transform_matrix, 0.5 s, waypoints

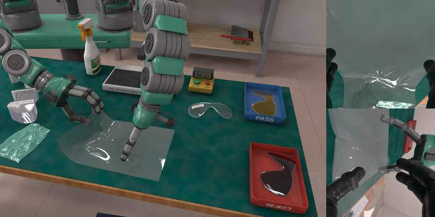R 713 213 101, 28 81 -52, 8 52 85, 46, tips 0 -32 145, 12 31 147, -12 31 147. L 747 331 40, -14 -33 -93, 95 -31 -3, 126, tips 0 75 145, 12 -74 147, -12 -74 146. Camera 1374 393 621, -80 3 -60, 3 100 1
right matrix: -0.958 0.081 0.275 0.713 0.276 0.521 0.808 0.213 -0.078 0.850 -0.521 0.101; gripper: 0.046; thumb: 0.000 -0.032 0.145; index: 0.012 0.031 0.147; middle: -0.012 0.031 0.147
left matrix: 0.281 0.949 -0.143 0.747 0.890 -0.313 -0.330 0.331 -0.358 -0.035 -0.933 0.040; gripper: 0.126; thumb: 0.000 0.075 0.145; index: 0.012 -0.074 0.147; middle: -0.012 -0.074 0.146

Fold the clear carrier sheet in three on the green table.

right matrix: -0.953 0.066 0.295 0.718 0.280 0.558 0.781 0.233 -0.113 0.828 -0.550 0.101; gripper: 0.045
left matrix: 0.287 0.950 -0.125 0.751 0.908 -0.311 -0.281 0.346 -0.306 -0.033 -0.951 0.016; middle: -0.012 -0.074 0.147
